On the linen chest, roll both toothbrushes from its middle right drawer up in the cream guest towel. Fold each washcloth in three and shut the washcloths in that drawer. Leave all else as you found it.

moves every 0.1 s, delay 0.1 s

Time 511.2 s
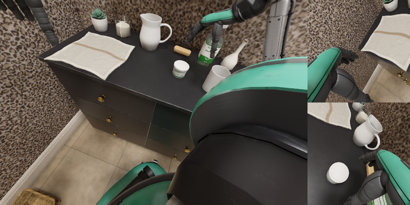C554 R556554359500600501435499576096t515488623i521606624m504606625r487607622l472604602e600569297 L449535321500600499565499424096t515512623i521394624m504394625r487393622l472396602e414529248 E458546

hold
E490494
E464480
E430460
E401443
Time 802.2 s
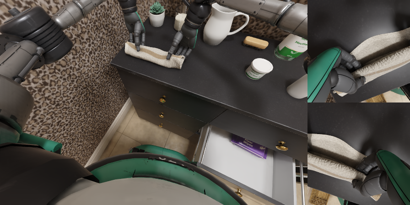C564 R514589350442562448531577557006t516537623i521558625m505558624r488559622l472559610e580533287 L483592365495562422475424441006t516462623i521441625m504441625r488437620l473443609e435542317 E514555

R501499499500500499500t499494501i500504501m500504501r500504500l501506499 Li500497500m500497500r500500501
R503499498500499499500t499489501i500507500m499507501r500507500l501507499 L497499501501501500500t499510501i500493501m500494500r500496501l500492500
R505499497i500505501m499503501r500503500l500504500 L495499502501501500500t500505500i500497500m500497500r500498500l500495500
R508498496501499498500t500493500i500505500m500505500r500504500l500505500 L492498504502501500500t500505500i500495500m500495500r500494500l500494500
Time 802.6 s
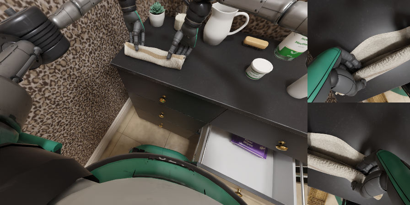C564 R514588349443564448531575558017t515531624i521564625m504564625r488565622l473566609e581533287 L482591366494564423474425439018t515469624i521436625m504436625r488436622l473436609e434542316 E514555

R509498495501498498500t500498500i500502500m500502500 L490498505502502500500i500499500m500498500r500496500
R511498494502498498500t500498500i500502500m500503500r500503500l500503500 L489498505502502500500t500503500i500497500m500496500r500494500l500496500
R511499494502498498500t500498500i500502500m500503500r500503500l500503500 L488499505502502500500t500503500r500495500l500497500
R512499495502498498500m500502500 L489499506503502500500i500498500r499495500
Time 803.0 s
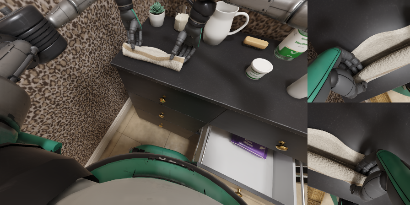C564 R518588347446566448532573560028t515525624i521568625m504568625r488569622l473571609e585532286 L478591368492566425472426438027t515474624i521432625m504432625r488431621l472430609e432541316 E514555

R511499495502498498500i500502500m500502500l500502500 L489499506504502500500t500502500i500498500m500498500l500498500
R511499496503498497500t500499500r500501500 L490499506505502500500
R510499496504497496500t500499500m500501500r500501500l500501500 L490499506506502499500t500502500i500498500m500498500r500497501l500498500
R511499497504497496500i500501500 L491499507506502498500
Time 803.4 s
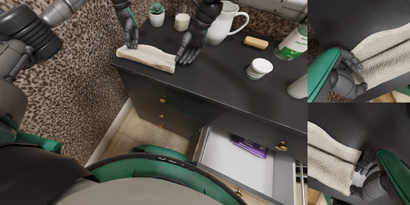C564 R523588346450570449533570563032t515523624i521571625m504571625r488571622l473573609e589531284 L474591370490570429471430435032t515476624i521430625m504429625r487427621l472427609e429541316 E514555

R511499497505497496500t500498500i500502500m500501500r500502500l500502500 L491500507506502498500t500502500i500498500l500498500e490496498
R511499498505498497500r500501500 L491500507506503498500i500499500
R510498497506498496500t500497500i500502500m500503500r500502500l500503500 L492498506507502498500t501503500i500497500m500497500r500497500l500497500
R510497496507499496500i500502500r500502500 L491497505508501497500i500498500
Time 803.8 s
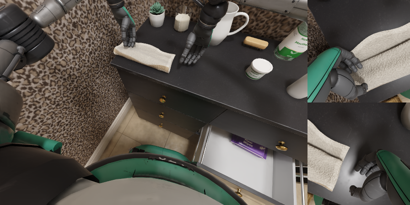C564 R528588345456576452534563569035t515522624i521572626m504572625r488573622l472575609e593529281 L470591374490576436466437430035t514478624i521428625m504428625r488425622l472425609e425540315 E514555

R509494496509499495500t500498500i500502500r500502500l500502500 L491494505510500496500t500503500i500497500m500497500r500496500l500498500
R507492497510500495500t500497500i500503500m500503500r500503500l500503500 L492492504511500495500t500503500i500497500m500497500r500496499l500498500
R504491497511500495500l500502500e510487492 L495491502511500495500t500503500r500498500l500497500
R502491497510500495500t500496500i500504500m500504500r500504500l500504500 L497491499510500495500t500504500i500497500m500497500r500499500l500496500
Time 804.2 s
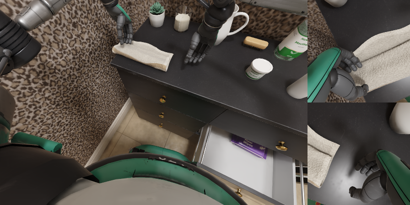C564 R532586344462584462537552577041t515519624i521575626m504575625r488575622l472578609e599526278 L467589376493585447463449423042t515481624i521424625m504424625r488421622l472423609e417540311 E514555

R499491498510500495500i500502500m500502500r500502500l500502500 L499491498510500494500
R498491498510500495500t500496500i500504500m500504500r500504500l500504500 L500491497511500494500t500504500i500496500m500496500r500498500l500497500
R497491498510500495500i500502500m500502500r500502500l500502500 L500491496510500495500m500498500
R496491499510500495500t501496500i500504500m500504500r500504500l500504500 L501491496509500496500t500503500i500497500m500497500r500497500l500497500
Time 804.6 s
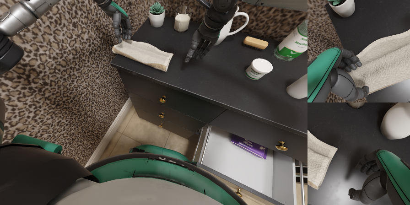C564 R533583343468592476541537584048t514515624i521578626m504579626r488579622l472581609e601522275 L466586376500592461459464416049t515485624i521421625m504421625r488420622l472418609e408540306 E514555

R495492499509500496500t501498500i500502500m500502500r500502500l500502500 L502493496508500496500
R495494499506500497500t500497500i500503500m500502500r500503500l500502500 L502495496507500496500t500502500i500498500m500498500r500498500l500498500
R496496499504500498500m500501500 L502495497505500497500
Ri500501500
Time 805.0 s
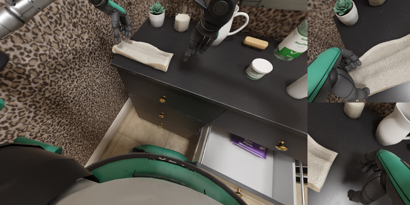C564 R531580344474596487543523587055t515512624i521582626m504582626r488582622l472585609e601519275 L467583375506596472457477412055t515488624i521418625m504418625r488417622l472415609e401540301 E514555

hold
hold
hold
R497500502t500501500i500499500r500499500 L500501500
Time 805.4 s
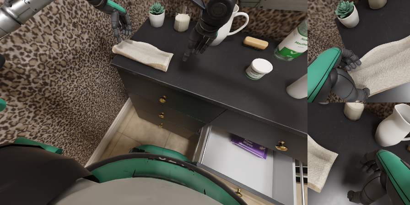C564 R530579344474596489543521588057t515511624i521583626m504582625r488583622l472585609e601519275 L468582375507596474457479412056t515489624i521417625m504418625r488417622l472415609e400540301 E514555

R493500505t500502500i500498500m500498500r500498500l500498500 L501501501499500500500t500498500i500501500r500502500l500502500
R487500509500500501500t500505500 L501502503498500500500t500499500m500501500
R484500512t500502500i500498500m500498500r500498500 L502503505497500500500t500498500i500503500m500502500r500503500
R480501514499500502500t500503500i500498500r500497500l500497500e481500513 L503504505497501500500t500496500m500501500l500501500
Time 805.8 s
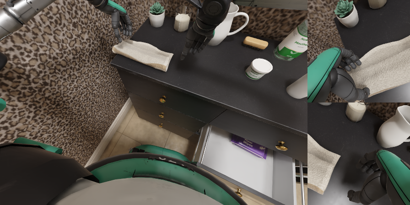C564 R528579346474596489543522588054t515512624i521581626m504581626r488582622l472584609e599519277 L468583376507596473457478412055t515488624i521418625m504418625r488418622l472416610e402540302 E514555

R477502516499501503500t501508499i500495499m500497499r500496500l500496500 L503504505497501499500t500498500m500502500r500502500
R476502516499501503500t500500501i500499500m500499500 L502504506497500499500t500497500i500502500m500501500r500502500l500502500
R477503516499501503500t500506500i500497500m500497500r500497500l500498500 L503504506497500500500t501492500i500505500m500503500r500503500l500503500
R477504516499502503500t499499500 L503504506497500500500t500500501i499500500m501500500
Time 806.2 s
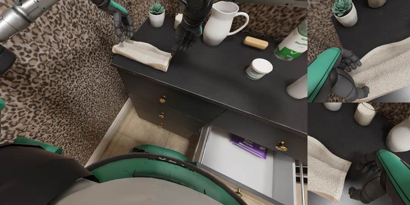C564 R518580352470595487543525587045t516518624i521578625m504579625r488578622l472580609e590520283 L469585378508594468456474414050t515485624i521420625m504420625r488420622l472418610e405541304 E514555

R478506516499503503500t500503500m500499500l500499500 L504504506497501500500t500495500i500503500m500502500r500503500l500503500
R479506514499502502500t500507499i500496500m500498500 L503503505497501500500t500501500i500501500m500502500l500501500
R482506512499502502500t500501500i500499500m500499500r500499500l500499500 L502503504498500500500t500497499m500501500l500502500
R486504509499502502500t500498500m500498500e483502506 L501502503499500500500t500493499i500503500m500502500
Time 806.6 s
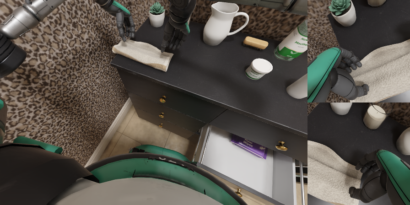C564 R509583358466593485544529585041t515520624i521575625m504577625r488576622l472579609e580524288 L470587380507593463455470416043t515481625i521424625m504422625r488424622l472421609e409542307 E514555

R491503506 L501502503499500500500t499500500i500501500m500500501
R495501503500500501500 Lt500503500m500502500
hold
hold
